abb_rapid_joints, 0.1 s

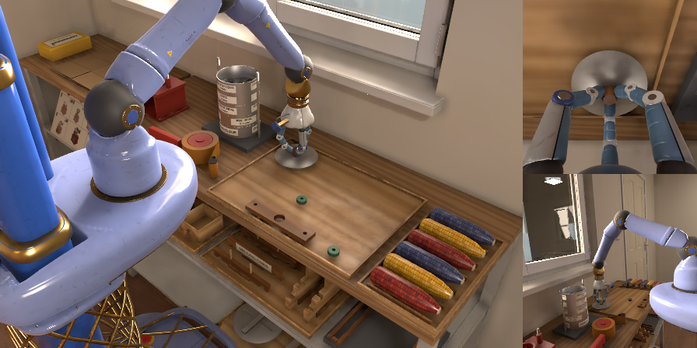R joints -5 57 -14 89 19 37 -78, 576 -40 781, 0 0 -100, 50 87 0, 17, tips 0 -17 145, 14 8 144, -14 8 145. Torso joints 555. Base. Camera -382 -800 1591, 59 55 -59, 68 -74 -2
MoveAbsJ [-4.9,56.8,-13.7,88.5,19.4,37.1,-78.3], vmax, fine, tool0;
g_MoveTo 16.8;
Set_thumb [0.0,-17.0,144.8];
Set_index [13.8,7.9,144.4];
Set_middle [-14.1,8.2,144.7];
Set_torso [554.8];
Set_base [0.0,0.0,0.0];

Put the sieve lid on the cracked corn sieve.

MoveAbsJ [-5.3,55.0,-14.0,89.2,19.0,38.0,-78.0], vmax, fine, tool0;
g_MoveTo 1.7;
Set_thumb [0.0,2.4,134.2];
Set_index [-10.9,-6.0,126.8];
Set_middle [10.5,-6.7,127.1];
